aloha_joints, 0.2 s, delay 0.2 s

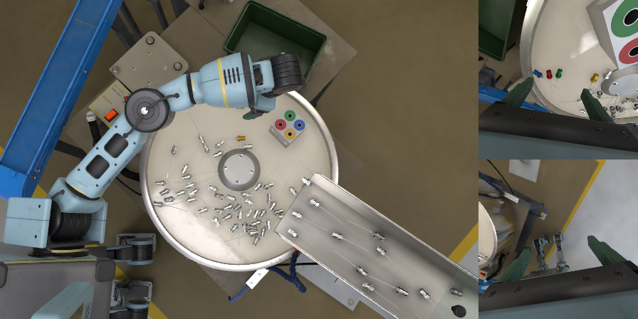R joints 162 38 -77 102 -51 115 -103, 395 -176 283, 0 0 -100, 0 -100 0, 110. L joints 151 53 -120 45 101 -114 -15, 514 595 85, -35 1 -94, -4 -100 0, 93. Torso joints 261. Base. Camera 498 290 1042, 0 14 -99, 100 5 0
[2.632, 0.933, -2.086, 0.790, 1.771, -1.989, -0.259, 0.85, 2.832, 0.662, -1.344, 1.784, -0.889, 2.010, -1.801, 1.00, 0.261, 0.000, 0.000, 0.000]

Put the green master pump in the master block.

[2.644, 1.010, -2.068, 0.915, 1.766, -1.931, -0.196, 0.29, 2.832, 0.662, -1.344, 1.784, -0.889, 2.010, -1.801, 1.00, 0.261, 0.000, 0.000, 0.000]
